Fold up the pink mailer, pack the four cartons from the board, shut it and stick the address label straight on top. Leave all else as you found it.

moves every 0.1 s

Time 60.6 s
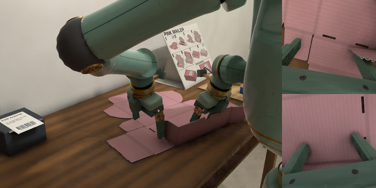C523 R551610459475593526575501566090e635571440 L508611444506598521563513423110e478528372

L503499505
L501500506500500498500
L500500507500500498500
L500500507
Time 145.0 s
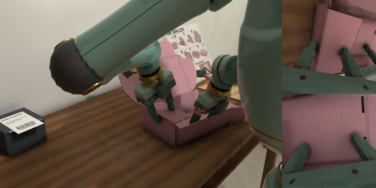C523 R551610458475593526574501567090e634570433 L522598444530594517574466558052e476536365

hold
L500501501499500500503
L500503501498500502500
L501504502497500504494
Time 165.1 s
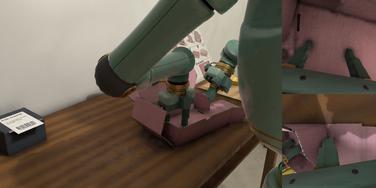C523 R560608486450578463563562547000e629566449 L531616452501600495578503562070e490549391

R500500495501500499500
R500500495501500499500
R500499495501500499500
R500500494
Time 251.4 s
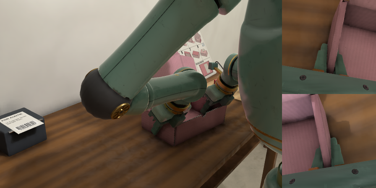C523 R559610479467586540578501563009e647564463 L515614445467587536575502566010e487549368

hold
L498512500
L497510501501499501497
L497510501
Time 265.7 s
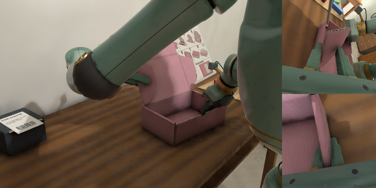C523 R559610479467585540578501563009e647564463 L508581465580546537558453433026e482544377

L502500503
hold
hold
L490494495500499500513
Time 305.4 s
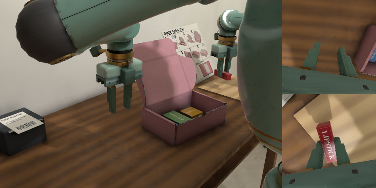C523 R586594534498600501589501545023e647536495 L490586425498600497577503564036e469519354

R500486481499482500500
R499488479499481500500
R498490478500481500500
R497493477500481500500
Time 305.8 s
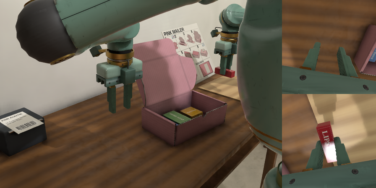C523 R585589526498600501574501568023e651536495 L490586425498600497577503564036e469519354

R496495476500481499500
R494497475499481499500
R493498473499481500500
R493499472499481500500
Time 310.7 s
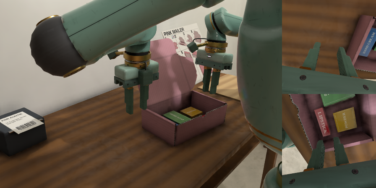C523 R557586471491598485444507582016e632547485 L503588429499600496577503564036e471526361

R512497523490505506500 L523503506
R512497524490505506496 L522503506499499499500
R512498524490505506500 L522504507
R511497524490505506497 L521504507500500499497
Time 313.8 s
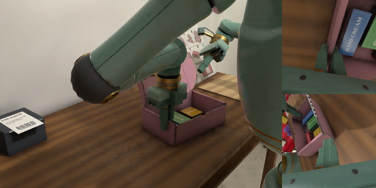C523 R558584512444557440463547580000e637543490 L523605436501600495577503564009e482544374

hold
hold
hold
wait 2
R490499503497501502500
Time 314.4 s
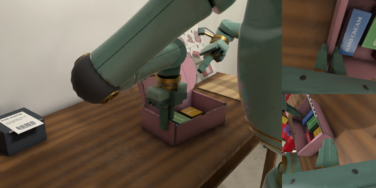C523 R558584512443557440463547580000e637543490 L523605436501600495577503564009e482544374

R481499504495503503500
R475499500495503503500
R477500494
R485499495
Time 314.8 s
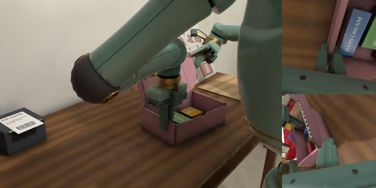C523 R549584511440551439463550578000e627540489 L523605436501600495577503564009e482544374

hold
hold
hold
hold
R500500499
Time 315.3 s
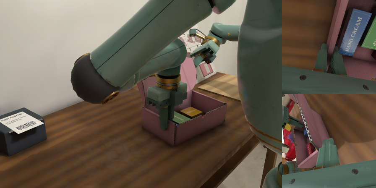C523 R548584511440551439463550578000e626540489 L523605436501600495577503564009e482544374

R501499498
R502498497
R503497497
R504496497
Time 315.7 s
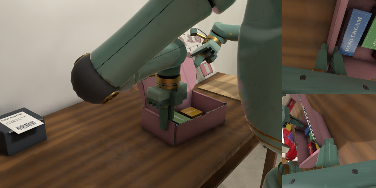C523 R549583510440551439463550578000e629542489 L523605436501600495577503564009e482544374

R504497496
R503497496
R503497496
R503497496
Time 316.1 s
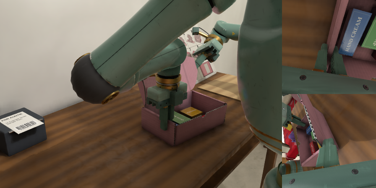C523 R550582508440552439463550579000e632543488 L523605436501600495577503564009e482544374

R503497495499500501514
R503497495499498501508
R502496495499497501504
R501496495499496502500
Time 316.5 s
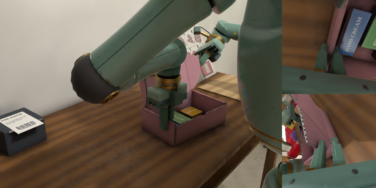C523 R552580507440550437461550577013e634544488 L523605436501600495577503564009e482544374

R500496494498496502514
R498497493498496502500
R497498493498496501500
R496498494498497501511
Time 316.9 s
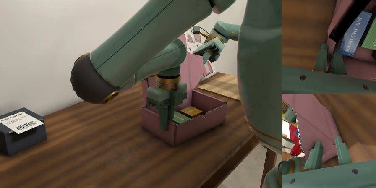C523 R551579504443547433455551573038e632544488 L522605436501600495577502564009e482544374

R495499494499497501500
R495500494499498501500
R495500494499498501509
R495500495499498501500
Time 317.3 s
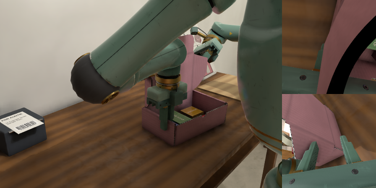C523 R549579502445545430452551571046e630543488 L523605436501600495577503564009e482544374

R495500495499498501500
R494500495499498501500
R494500496499498501500
R495500496499498501506
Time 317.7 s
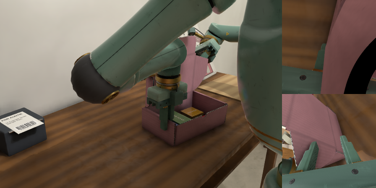C523 R547579501446544428449551569052e626542487 L523605436501600495577503563009e482544374

R495501495
R494501495499499501500
R493501495499498501500
R493500494
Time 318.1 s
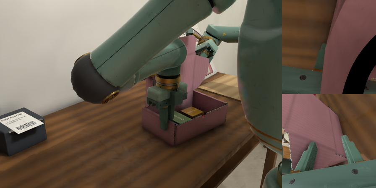C523 R545579500448542426446552567052e623541487 L523605436501600495577503563009e482544374

R493501494500499500500
R493502494
R501500500
hold
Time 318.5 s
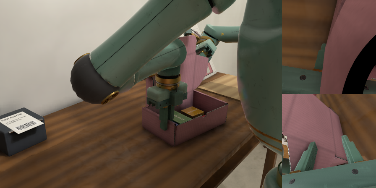C523 R545579499448542425446552566052e621540487 L523605436501600495578502563009e482544374

R503500501
L500504499
hold
hold
R503499503
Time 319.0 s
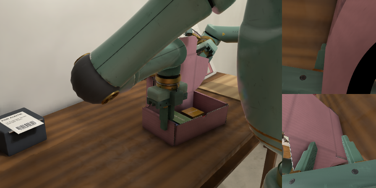C523 R545579499448542425446552567052e622541487 L523605436501600495578503563009e482544374

R505497508
R506496511
R505495510500500500505
R505495510
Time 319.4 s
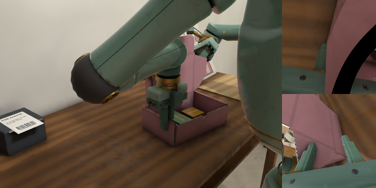C523 R547578503448542426446552567058e622539489 L523605436501600495578503563009e482544374

R506495509
R508495508
R511494507
R513494506
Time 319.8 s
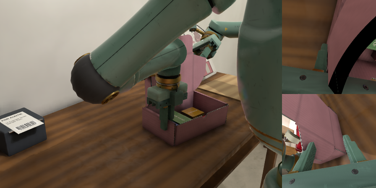C523 R551576507448542426446552567057e624537490 L523605436501600495577503563009e482544374

R513494506
R512494506
R512495506
R508497503
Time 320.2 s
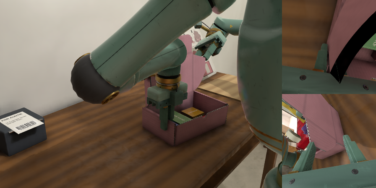C523 R556573509448542426446552567057e628537492 L523605436501600495577503563009e482544374

R503498501
hold
hold
R500499497505501502503
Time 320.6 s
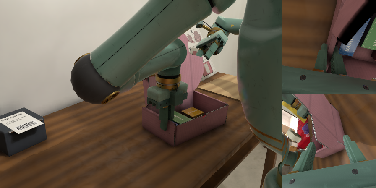C523 R557573509448542426446551567060e629537492 L523605436501600495577503563009e482544374

R501498495511503503495
R503497494513504503500
R503496494513504504496
R502496494512504504500
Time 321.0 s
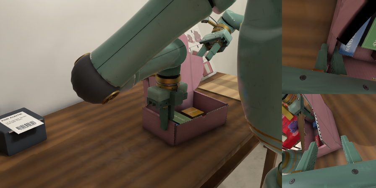C523 R558571507442552438448535578049e640544489 L523605436501600495577503563009e482544374

R502496494512504504497
R502496494512504504500
R501497494512503504500
R497501494507502502500
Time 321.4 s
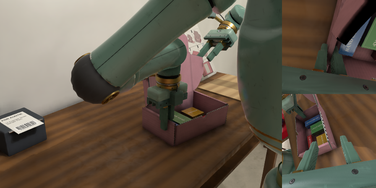C523 R559570504436559451451518585046e648549485 L523605436501600495577503563009e482544374

R492506494502501501496
R490509493500500500500
R490509493
R491508493
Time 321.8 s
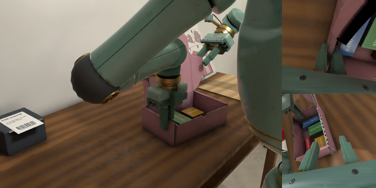C523 R555573501436559451451517585042e646551483 L523605436501600495577503563009e482544374

R492508493500500500460
R496505494500498500460
R500501495500497501487
hold
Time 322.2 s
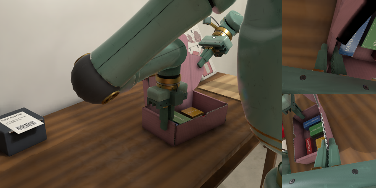C523 R553574499437558449449517584002e645551482 L523605436501600495577503564009e482544374

R501501498500499500500 L500505499
hold
L500504499
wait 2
R501501498500502499500
R501501497500507498500
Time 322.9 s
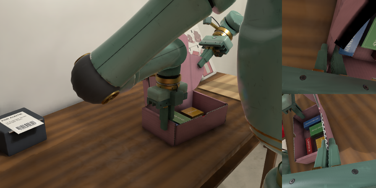C523 R554574499436559450449516585002e645552482 L523605436501600495577503564009e482544374

R502500496500510498500
R502501496500511498500
R502501496501511498500
R501501496501512497500
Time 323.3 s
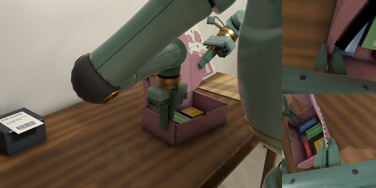C523 R554574497430560462463516592002e651555478 L523605436501600495577503564009e482544374

R501501496500512497500
R501501496500511497500
R501501496501511498500
R501501496501512497500
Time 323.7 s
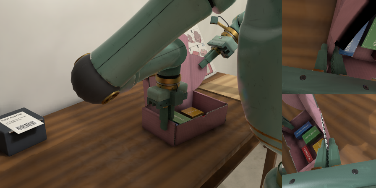C523 R555574495426563475480515597002e655557474 L523605436501600495577503564009e482544374

R500501496500512497500
R500501496500511497500
R500501496501511498500
R500501496501511498500 L500505499
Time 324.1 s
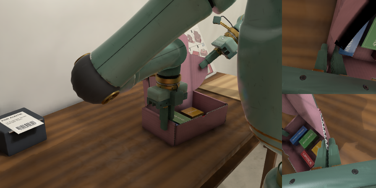C523 R555573494424564487495514599002e658560469 L523605436501600495577503564009e482544374

R500501496500512497500
R500501496500512497500 L500504499
R499501496501511498500
R499501496501511498500
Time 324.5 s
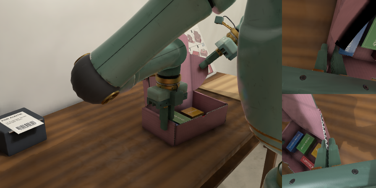C523 R555573492425566503515512598002e657563464 L523605436501600495577503564009e482544374

R499501496500511497500
R499501496500512497500e490508483
R499501496501511498500e489508481
R499501496501511498500
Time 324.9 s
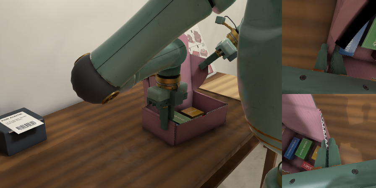C523 R555573490428568517532510594002e654566457 L523605436501600495577502564009e482544374

R498501496500511498500
R498501497500512498500 L500505499
R498501497500512498500
R498501497501511498500 L500504499
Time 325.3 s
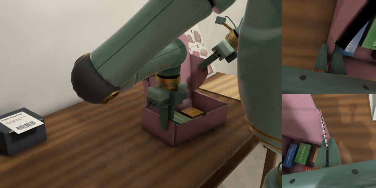C523 R554573488434569530548508587002e649569449 L523605436501600495577503564009e482544374

R498501497501511498500
R498501497500511498500
R498501498500509498500
hold
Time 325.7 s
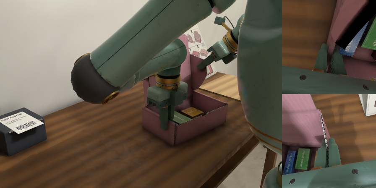C523 R554573487441570541561505579002e643570442 L523605436501600495577502564009e482544374

hold
hold
Re502499506
Re505498515
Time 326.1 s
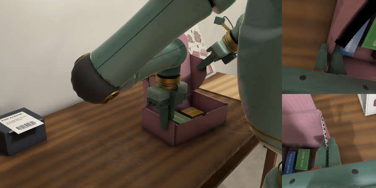C523 R553573487441570541562505579002e643570443 L523605436501600495577503564009e482544374

Re508496521
R499501499500505499500e500498511 L500505499
R498501497501511498500e488501493
R497501496501515497500e479503480 L500504499
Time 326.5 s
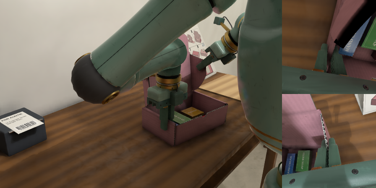C523 R553573486445570546568504574002e643569446 L523605436501600495577503564009e482544374

R496501496501516497500
R496501497501516497500
R496501497501514498500e479499486
R497501498500510498500e486498494
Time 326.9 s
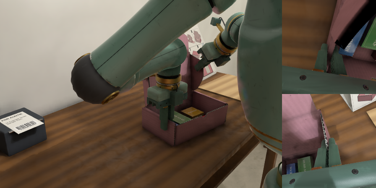C523 R551573484460570559583500556002e633569438 L523605436501600495577503564009e482544374

L500505499
hold
L500504499
R500501500499500500514
